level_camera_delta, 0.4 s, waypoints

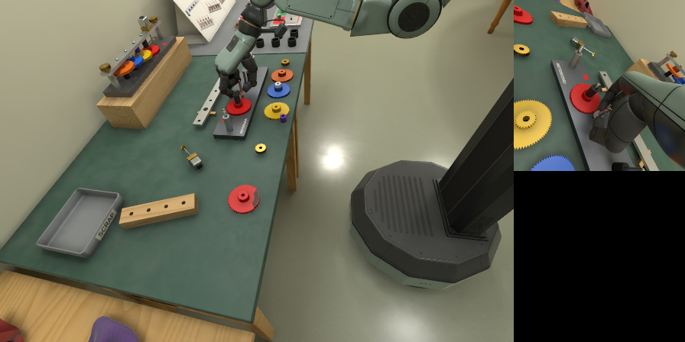R -117 458 662, 1 100 0, -89 1 -45, 3, tips 22 39 128, 24 70 130, 8 53 78, -13 51 69. Base. Camera 1310, -12 78 61, 99 15 0

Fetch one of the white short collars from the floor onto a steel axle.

R500500500500500500501t500499500i500501500m500500501r500500500 B500500500
